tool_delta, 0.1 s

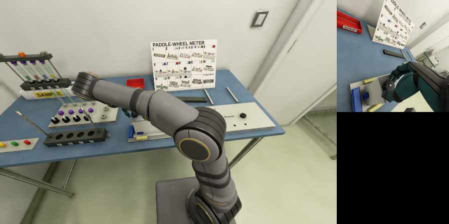R -144 389 358, -1 100 0, 77 1 64, 32, tips 13 17 105, 20 63 106, 6 61 106. Base. Head -7 47. Camera 530, 0 73 68, 100 0 0

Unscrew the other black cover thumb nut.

R500500501499499517491t500505500i500494500m500494500 B500500500
